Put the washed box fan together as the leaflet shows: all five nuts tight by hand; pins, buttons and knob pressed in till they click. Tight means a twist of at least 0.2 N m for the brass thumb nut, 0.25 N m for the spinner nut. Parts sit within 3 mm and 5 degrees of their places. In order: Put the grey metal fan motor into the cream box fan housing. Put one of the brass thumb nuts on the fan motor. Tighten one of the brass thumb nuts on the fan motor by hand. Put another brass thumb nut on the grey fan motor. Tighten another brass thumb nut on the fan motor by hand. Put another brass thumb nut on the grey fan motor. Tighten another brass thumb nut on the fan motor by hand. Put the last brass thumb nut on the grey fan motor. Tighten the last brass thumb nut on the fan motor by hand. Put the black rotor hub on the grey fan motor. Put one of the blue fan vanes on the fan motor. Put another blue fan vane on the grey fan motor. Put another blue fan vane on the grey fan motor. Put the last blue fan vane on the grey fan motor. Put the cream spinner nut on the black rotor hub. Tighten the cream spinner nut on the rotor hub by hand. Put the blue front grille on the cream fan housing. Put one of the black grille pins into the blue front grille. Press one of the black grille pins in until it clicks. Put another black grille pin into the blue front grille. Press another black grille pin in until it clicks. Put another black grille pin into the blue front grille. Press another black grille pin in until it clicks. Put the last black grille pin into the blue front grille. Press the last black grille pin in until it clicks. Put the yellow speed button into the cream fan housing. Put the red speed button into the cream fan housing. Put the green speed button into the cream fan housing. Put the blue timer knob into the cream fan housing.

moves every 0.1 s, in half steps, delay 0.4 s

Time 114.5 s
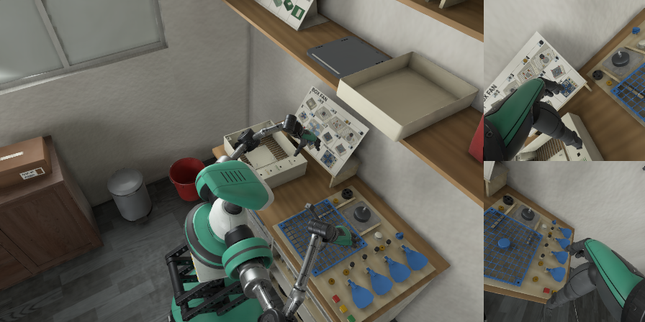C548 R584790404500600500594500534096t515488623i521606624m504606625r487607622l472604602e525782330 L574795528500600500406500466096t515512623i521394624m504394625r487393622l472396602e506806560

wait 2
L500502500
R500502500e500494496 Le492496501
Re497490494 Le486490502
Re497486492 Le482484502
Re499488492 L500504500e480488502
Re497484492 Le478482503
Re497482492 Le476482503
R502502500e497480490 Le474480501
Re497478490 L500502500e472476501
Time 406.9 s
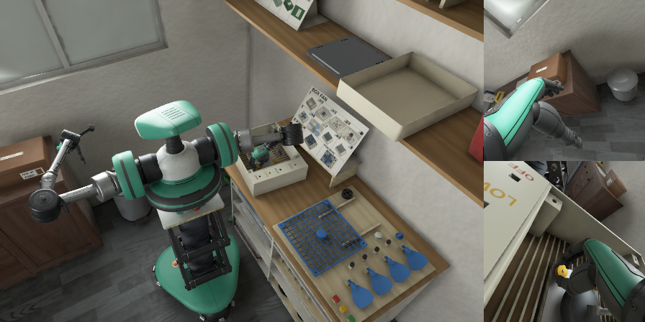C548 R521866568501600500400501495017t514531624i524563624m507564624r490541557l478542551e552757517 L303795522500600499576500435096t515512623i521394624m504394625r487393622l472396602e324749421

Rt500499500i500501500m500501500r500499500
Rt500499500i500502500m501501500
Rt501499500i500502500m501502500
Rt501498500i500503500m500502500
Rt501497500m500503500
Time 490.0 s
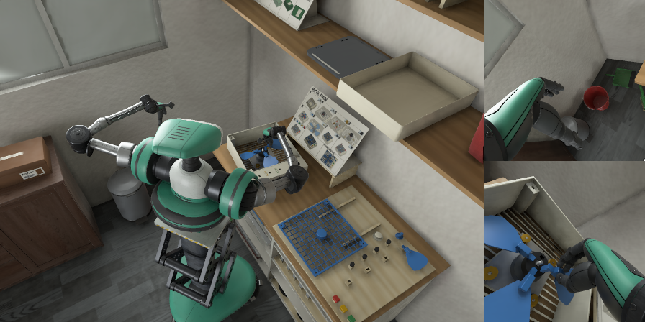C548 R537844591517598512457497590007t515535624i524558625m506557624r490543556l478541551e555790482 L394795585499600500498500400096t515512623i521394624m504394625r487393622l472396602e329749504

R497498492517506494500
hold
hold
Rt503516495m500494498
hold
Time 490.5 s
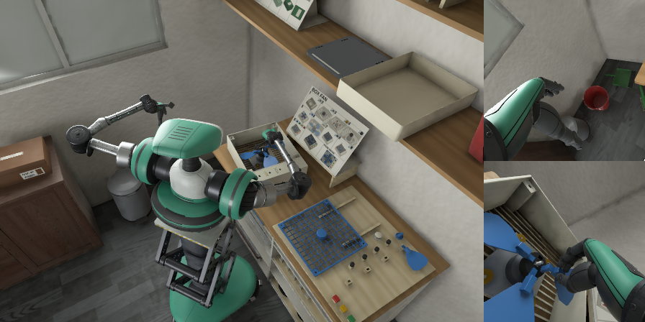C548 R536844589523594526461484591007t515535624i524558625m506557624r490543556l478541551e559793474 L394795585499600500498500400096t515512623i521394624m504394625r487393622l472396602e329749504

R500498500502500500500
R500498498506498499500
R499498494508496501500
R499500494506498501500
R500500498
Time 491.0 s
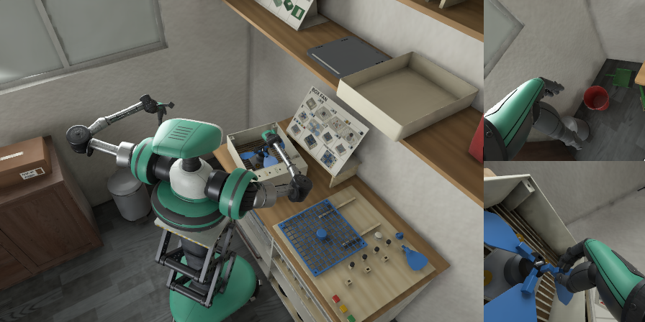C548 R536844589524593529461482590007t515535624i524558625m507557625r490543556l478541551e559794473 L394795585499600500498500400096t515512623i521394624m504394625r487393622l472396602e329749504

hold
hold
hold
R500500498
R502502498
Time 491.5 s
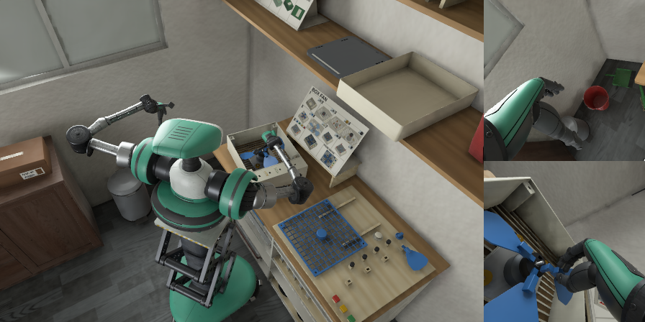C548 R536844588524591533460478589007t515535624i524558625m507557625r490543556l478541551e559795471 L394795585499600500498500400096t515512623i521394624m504394625r487393622l472396602e329749504

R502506498
R500508498
R500508500
R500510500500500502500
R500512500
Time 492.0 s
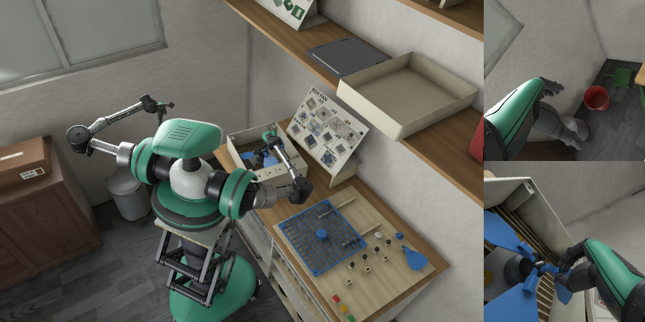C548 R536844588524591533460478589007t515535624i524558625m507557625r490543556l478541551e559795471 L394795585499600500498500400096t515512623i521394624m504394625r487393622l472396602e329749504

R500512498
R500498498
Rt505516494i498489496
hold
hold
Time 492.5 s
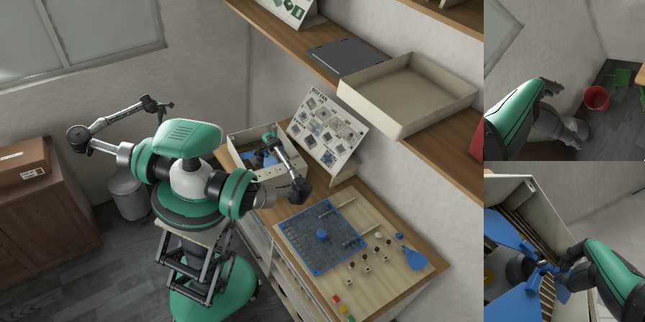C548 R536846588523591534460477589007t515536624i524559625m507557625r490543556l478541551e559796471 L394795585499600500498500400096t515512623i521394624m504394625r487393622l472396602e329749504

hold
hold
hold
R498502500
R498504498
R498508498
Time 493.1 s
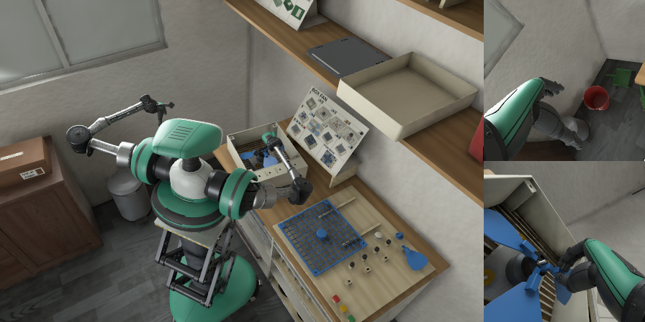C548 R536846588523592533460478589007t515535624i524559625m507557625r490543556l478541551e559796471 L394795585499600500498500400096t515512623i521394624m504394625r487393622l472396602e329749504

R498512498
R498516498
R498498498
hold
hold
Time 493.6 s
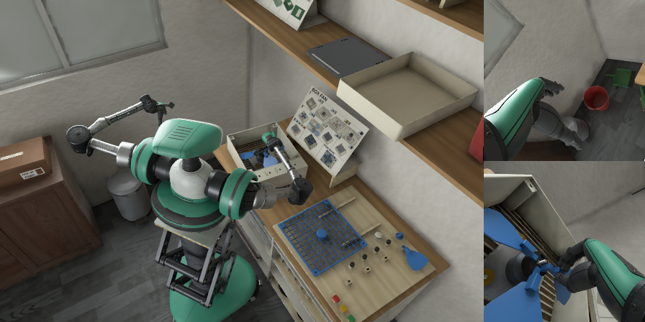C548 R536846588523591534460477589007t515536624i524559625m507557625r490543556l478541551e559796471 L394795585499600500498500400096t515512623i521394624m504394625r487393622l472396602e329749504

hold
hold
hold
R496496498
R496494498
R498494500
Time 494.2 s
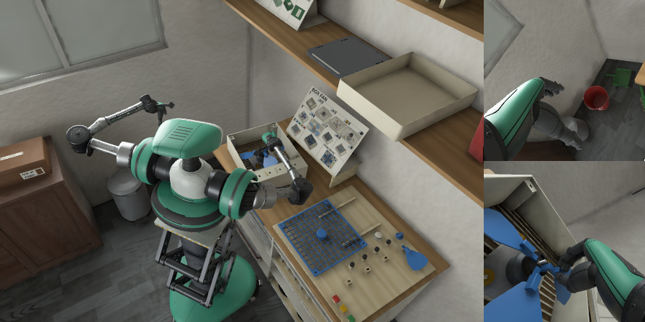C548 R536846588523591533460478589007t515536624i524559625m507557625r490543556l478541551e559796471 L394795585499600500498500400096t515512623i521394624m504394625r487393622l472396602e329749504

hold
hold
hold
R500498496503506496500
R499496494507510493500
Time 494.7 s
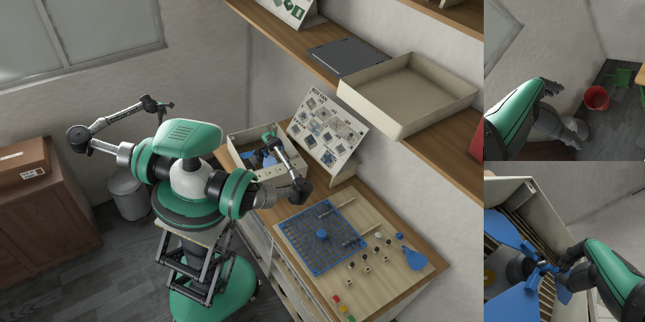C548 R536845588523592533460478589007t515536624i524559625m507557625r490543556l478541551e559796471 L394795585499600500498500400096t515512623i521394624m504394625r487393622l472396602e329749504

R497496494505508495500
hold
R500500500
hold
hold
hold
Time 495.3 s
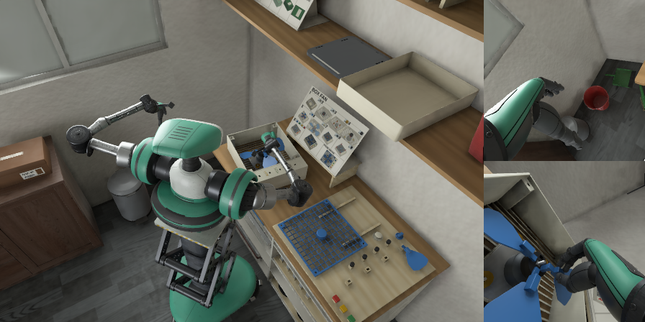C548 R536844587528590535464476590007t516536624i524559625m507557625r490543556l478541551e559798469 L394795585499600500498500400096t515512623i521394624m504394625r487393622l472396602e329749504

R500500500
R500506502
R498510502
R498512500
R500512498t505515495
R500498500
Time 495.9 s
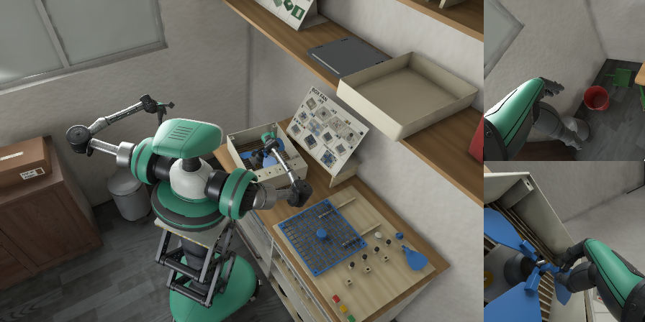C548 R536846587528590535464476590007t516536624i524559625m507557625r490543556l478541551e558798469 L394795585499600500498500400096t515512623i521394624m504394625r487393622l472396602e329749504

R498496498
hold
R500500500
hold
hold
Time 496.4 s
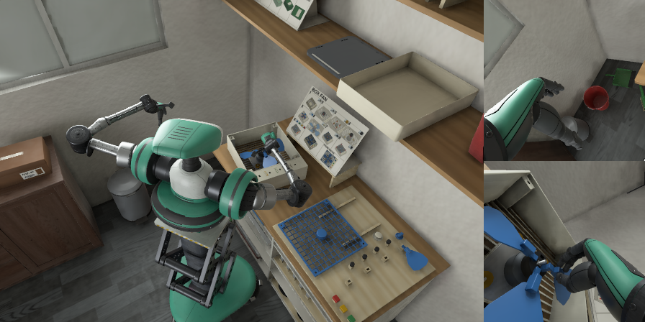C548 R536846587528590535464476590007t516535624i524559625m507557625r490543556l478541551e558798470 L394795585499600500498500400096t515512623i521394624m504394625r487393622l472396602e329749504

hold
R500500498
R500502498
R500506498
R500510500
R500514498
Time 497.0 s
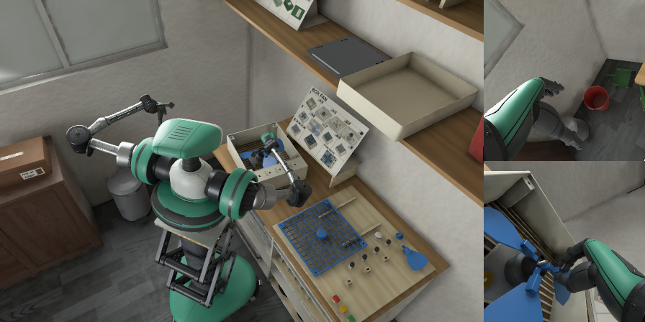C548 R536846587528590535464476590007t516535624i524559625m507557625r490543556l478541551e558798470 L394795585499600500498500400096t515512623i521394624m504394625r487393622l472396602e329749504

R498516498
R498498500500500500500
R498496498
hold
hold
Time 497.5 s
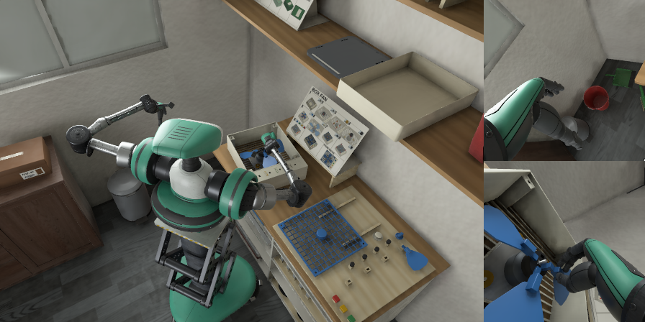C548 R536847587528589536464475590007t516536624i524559625m507557625r490543556l478541551e558799469 L394795585499600500498500400096t515512623i521394624m504394625r487393622l472396602e329749504

Rt503515495m499494497
hold
R498500498
R498496498
R498494498
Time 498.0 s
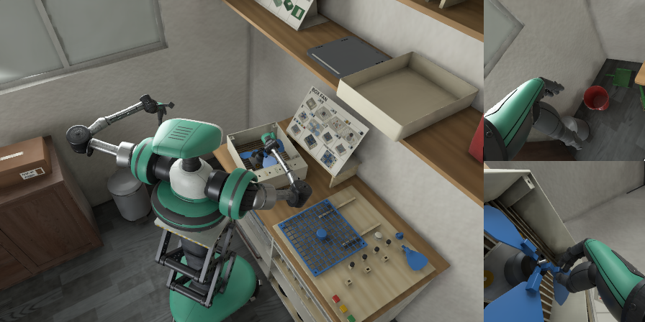C548 R536846587528589536464475590007t516535624i524559625m507557625r490543556l478541551e558799469 L394795585499600500498500400096t515512623i521394624m504394625r487393622l472396602e329749504

R500494500
hold
hold
hold
R498498496501498492500
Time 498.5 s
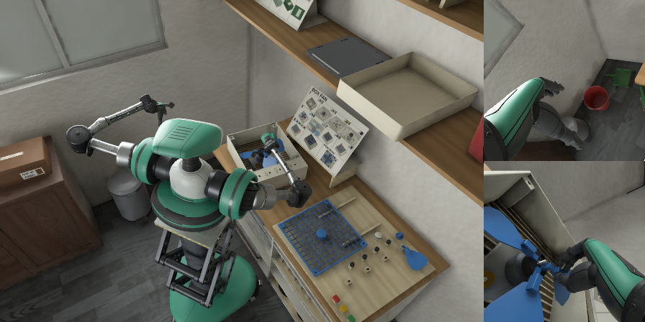C548 R536846587528589535464475590007t516535624i524559625m506556625r490543556l478541551e558798469 L394795585499600500498500400096t515512623i521394624m504394625r487393622l472396602e329749504

R495498495502494484500
R495500495503496488500
R498500498502498496500
hold
hold
